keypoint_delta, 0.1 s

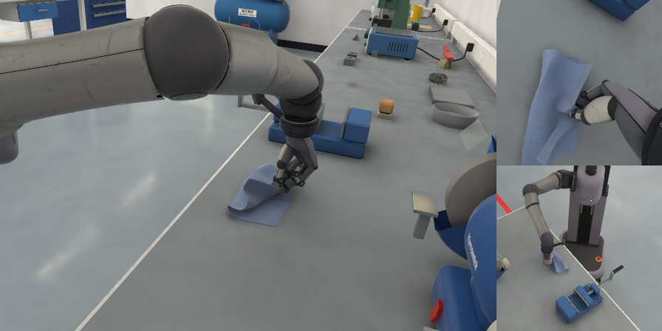R 88 371 656, -44 86 -26, 74 51 45, 0, tips 11 33 105, 21 39 104, 7 41 106, -9 36 47. Camera 1197, 4 45 89, 100 -8 0

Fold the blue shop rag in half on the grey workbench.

R496502510512500481509500486t502512495i497495498m498492495r500500500
